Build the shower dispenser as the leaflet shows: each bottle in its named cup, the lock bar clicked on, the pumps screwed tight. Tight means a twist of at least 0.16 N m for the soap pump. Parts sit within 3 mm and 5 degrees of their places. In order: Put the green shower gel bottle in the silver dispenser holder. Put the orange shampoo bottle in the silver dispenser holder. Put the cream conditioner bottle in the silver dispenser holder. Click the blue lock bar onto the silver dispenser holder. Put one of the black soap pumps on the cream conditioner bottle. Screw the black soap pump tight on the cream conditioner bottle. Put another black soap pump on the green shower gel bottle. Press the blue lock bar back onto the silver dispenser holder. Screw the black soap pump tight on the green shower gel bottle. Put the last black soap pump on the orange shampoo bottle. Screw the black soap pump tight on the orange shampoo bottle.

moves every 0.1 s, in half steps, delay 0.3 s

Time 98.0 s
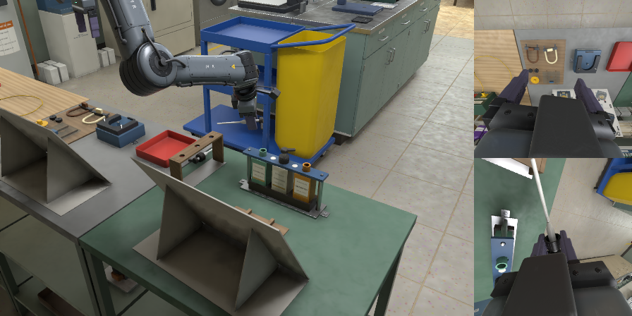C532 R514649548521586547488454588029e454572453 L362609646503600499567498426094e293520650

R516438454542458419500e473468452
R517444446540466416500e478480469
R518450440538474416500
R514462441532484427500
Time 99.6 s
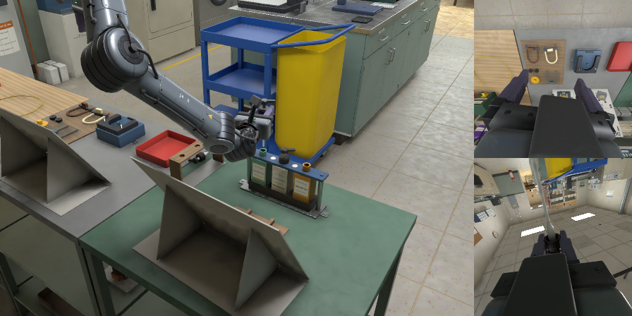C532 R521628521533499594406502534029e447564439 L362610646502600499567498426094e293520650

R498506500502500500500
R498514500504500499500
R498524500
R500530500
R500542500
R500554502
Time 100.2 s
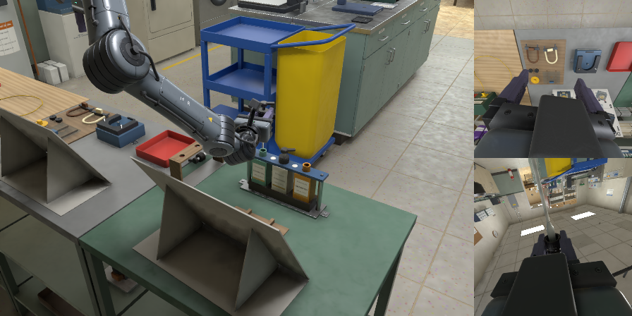C532 R520630521533497594406502533029e448565440 L362610646502600499567498426094e293520650

R500566502
R500570500500500500500
R500560500
R500546500
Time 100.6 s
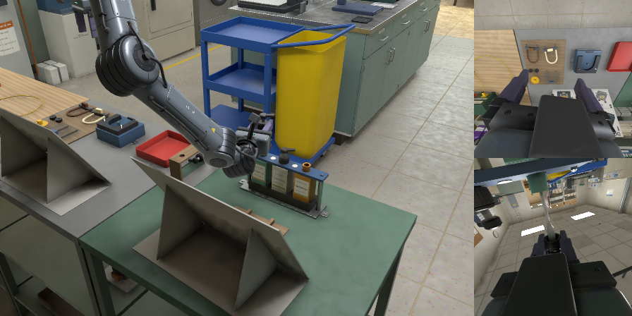C532 R520643521533497594406502533029e452571450 L362610646502600499567498426094e293520650

R502536500
R502528502
R500516502
hold
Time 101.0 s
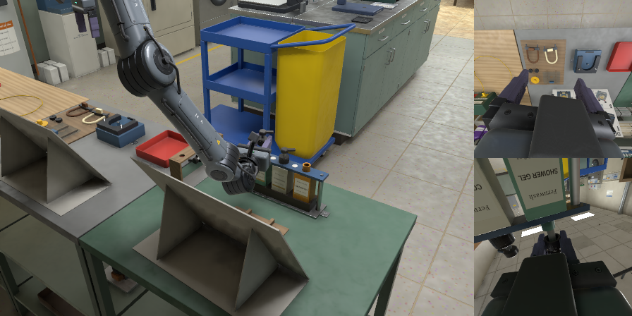C532 R520653521533497594406502533029e457576460 L362610646502600499567498426094e293520650

hold
hold
hold
R500502500
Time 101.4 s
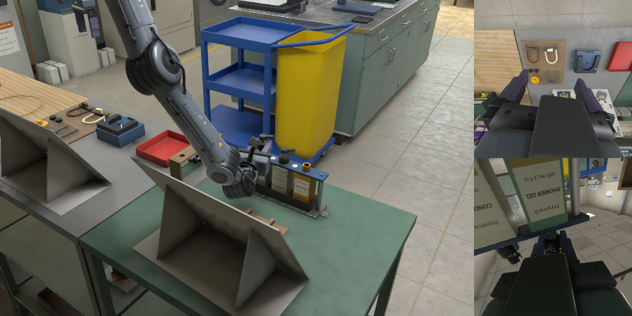C532 R520656521533497594406502533029e459577466 L362610646502600499567498426094e293520650

R500506500
R500510500
R502510500
R500510500
R500510500
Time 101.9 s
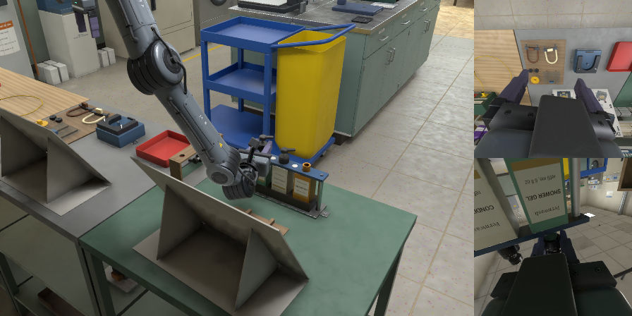C532 R520657521533497594406502534029e460578468 L362610646502600499567498426094e293520650

R500512500e515506552
R500510502e523506573
Re521502561
R498500500e489500472
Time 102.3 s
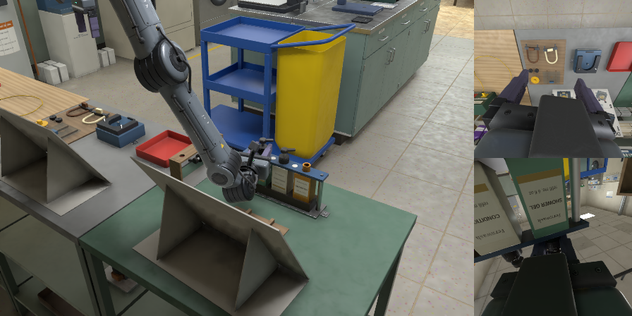C532 R520659521534497594406502534029e462579473 L362610646502600499567498426094e293520650

Re481500449
hold
hold
hold
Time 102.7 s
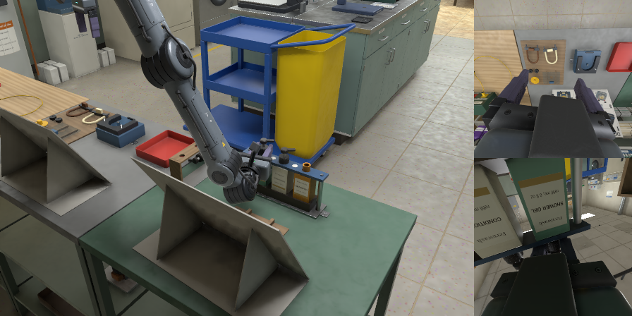C532 R520660520533497594406502533029e463579477 L362610646502600499567498426094e293520650

hold
R500500500500500500517
R500500500
hold
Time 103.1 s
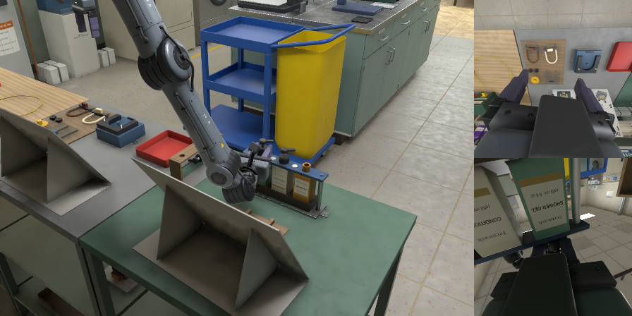C532 R520660521533497594406502533029e463579477 L362610646502600499567498426094e293520650

hold
hold
hold
hold
hold
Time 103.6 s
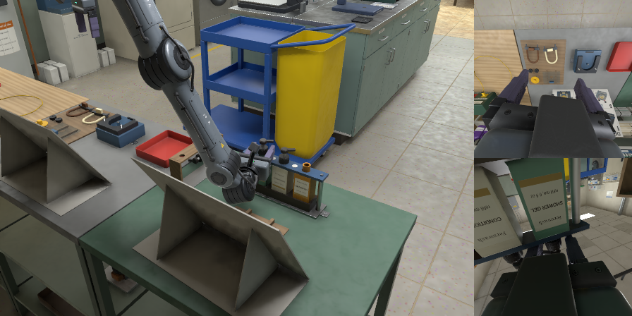C532 R520660521533497594406502533046e463579477 L362610646502600499567498426094e293520650

R495500485
R488498470
R485486464e469494439
R488470468e459484410
R497454474495500505500e466466392
R507444484490500510500
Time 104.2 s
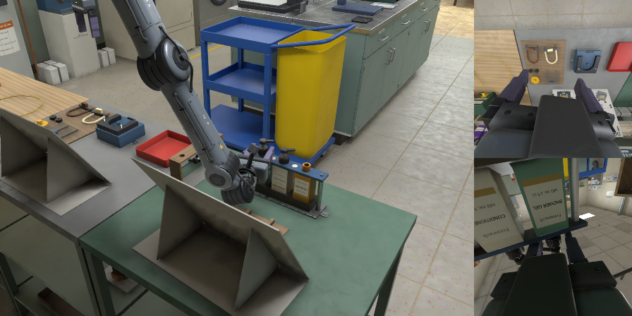C532 R519659518533497594406502534046e462579475 L362609646502600499567498426094e293520650

R510446490485502517460
R511464492471504532460
R508480490455506545460
R506486491450508550500e575370434
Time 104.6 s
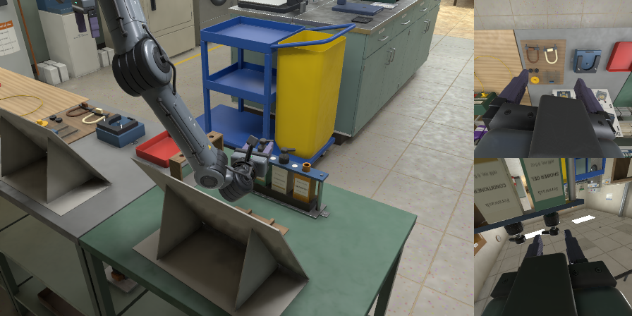C532 R519649512533505594406498534046e456567446 L362610646502600499567498426094e293520650

R506490491448512550463
R508492490446518548500
R510492488445520544500
R514492485445522542500
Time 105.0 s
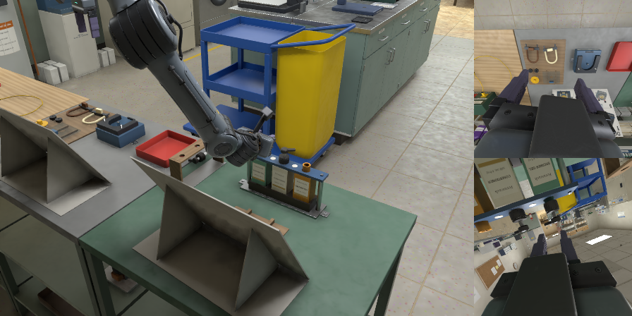C532 R521643510530545584412479543016e470540431 L362610646502600499567498426094e293520650

R518492485446526538500
R522492484447528534500
R522494484446528530500
R526496485450526525500
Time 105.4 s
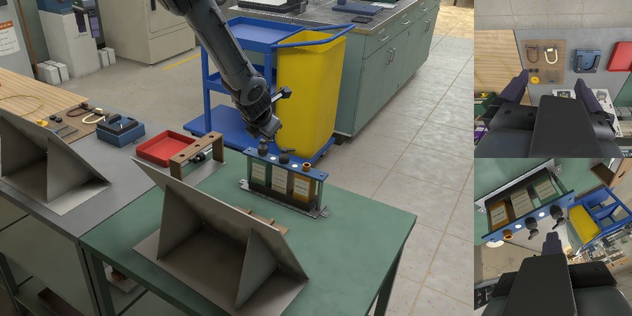C532 R523641508519583552430474566000e484524434 L362610646502600499567498426094e293520650

R530500486451526523500
R539508493463518519500
R553520503481508509500
R553528501494502503500
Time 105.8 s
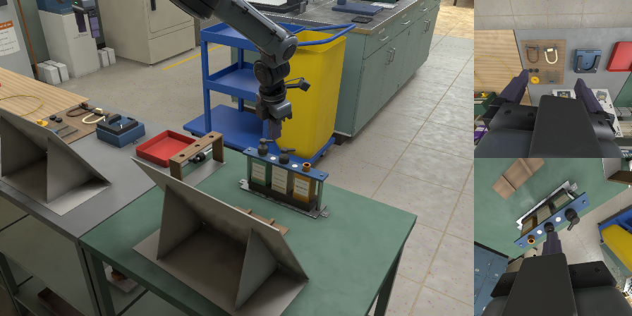C532 R529640504507599514450491586000e489537445 L362610646502600499567498426094e293520650

R537528502
R523522504
R515514503
R511508502
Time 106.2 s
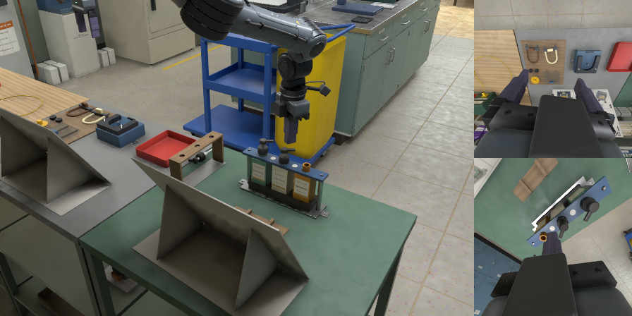C532 R540644503501600501456500590000e492546457 L362610646502600499567498426094e293520650

R506506499
R502504500
hold
hold
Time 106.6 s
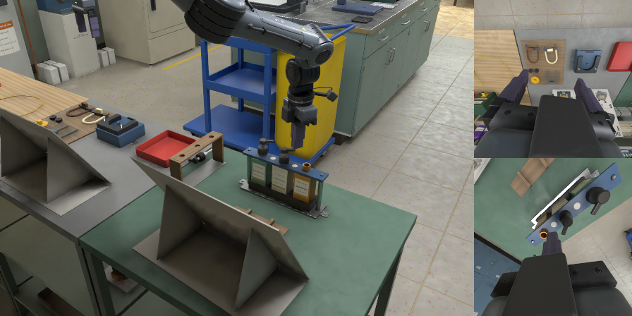C532 R543647503501600501456499590000e493547460 L362610646502600499567498426094e293520650

hold
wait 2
R500514500
R500530502
R500544502
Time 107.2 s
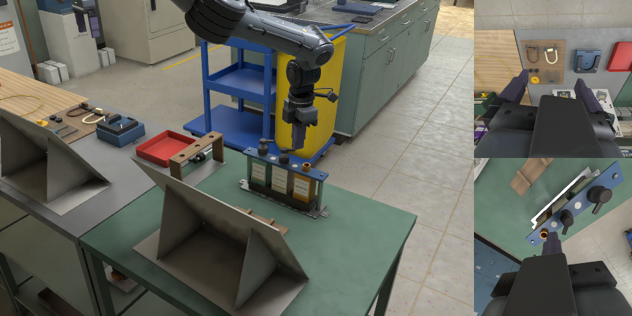C532 R543647503501600501456499590000e493547460 L362610646502600499567498426094e293520650

R502552500
R500548500
R500536500
R502518500
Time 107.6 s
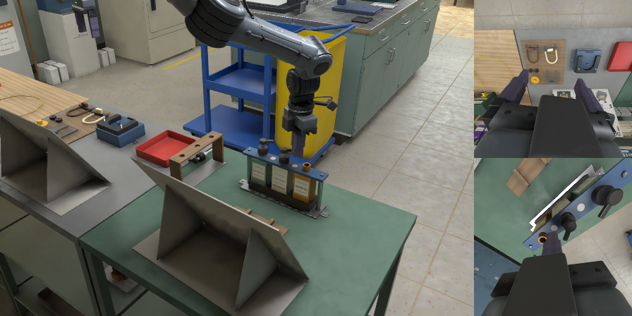C532 R543656503501600501456499590000e492551464 L362610646502600499567498426094e293520650

hold
hold
hold
R500502500
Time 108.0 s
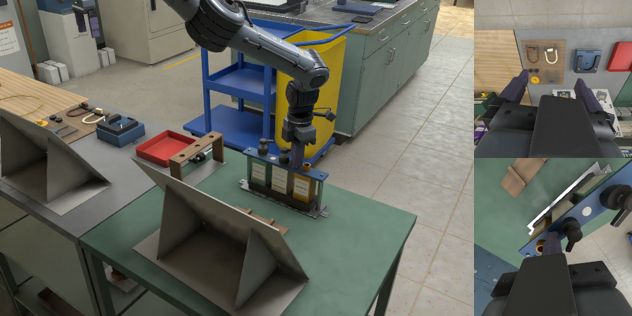C532 R543661503501600501456499590000e492554467 L362610646502600499567498426094e293520650

R500504500
R498506500
R500506500
R500506500
R498506500
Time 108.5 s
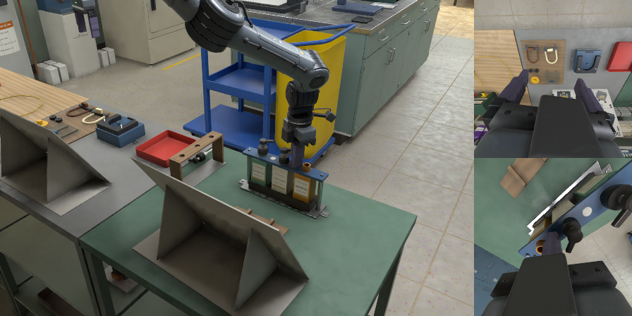C532 R543662503501600501456499590000e492554467 L362610646502600499567498426094e293520650

R498508500
R498500500
hold
hold
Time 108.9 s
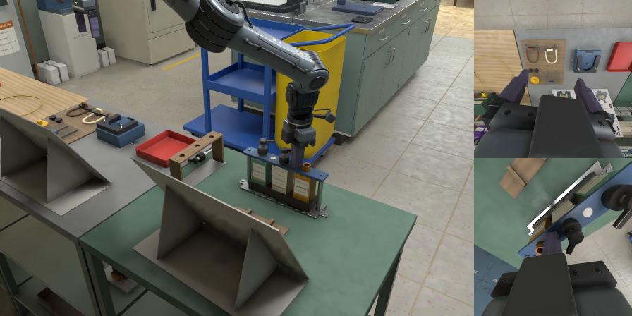C532 R543662503501600501456499590000e492554468 L362610646502600499567498426094e293520650

hold
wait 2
R500482500
R500464498
R502450498
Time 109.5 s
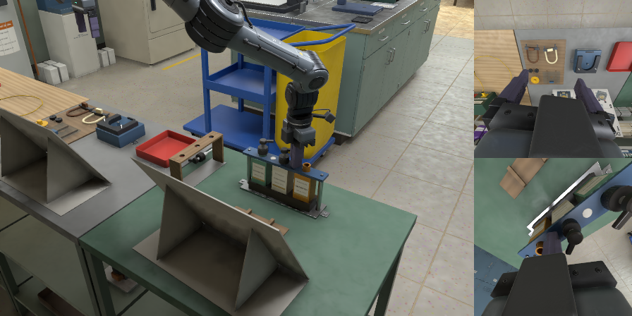C532 R543662503501600501456499590000e492554467 L362610646502600499567498426094e293520650

R498442502500500500540
R491442506500502502540
R480448514500504502540
R447464536500508500540
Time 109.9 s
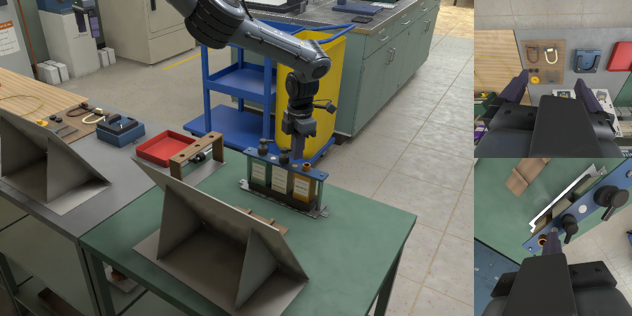C532 R543653503501600501456500590000e492551463 L362610646502600499567498426094e293520650

R416484556500512500540
R411504559500514502533
R427516548500512502500
R453522531500508500500
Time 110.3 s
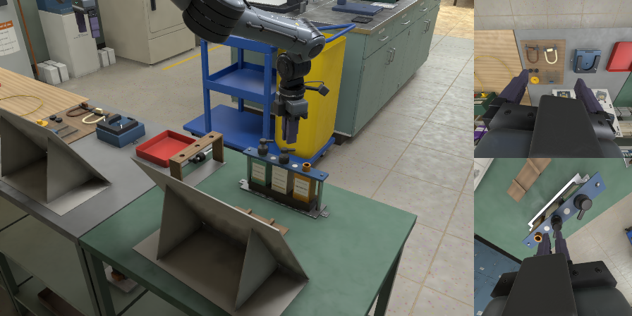C532 R532643511502600501461500592028e491547456 L362610646502600499567498426094e293520650

R473524517500504500500
R487520508
R495514505
R498510502
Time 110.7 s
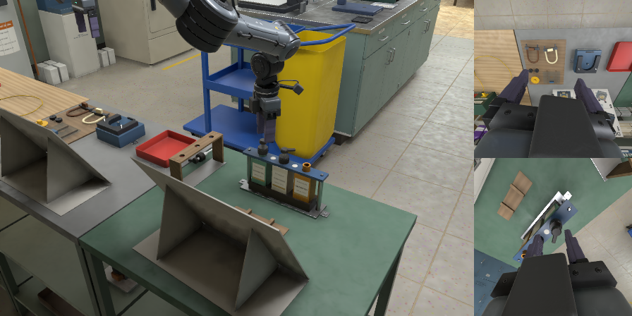C532 R521647518501600501467500595046e489551457 L362610646502600499567498426094e293520650

R500506500
R500504500
hold
R500500500
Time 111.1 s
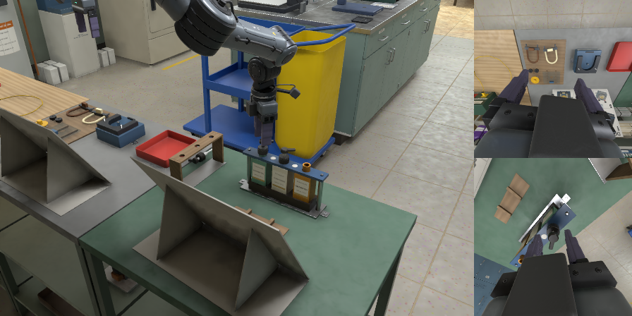C532 R520650519501600501468499595046e488553458 L362610646502600499567498426094e293520650

hold
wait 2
R500510500
R500520500500502500500
R500530502
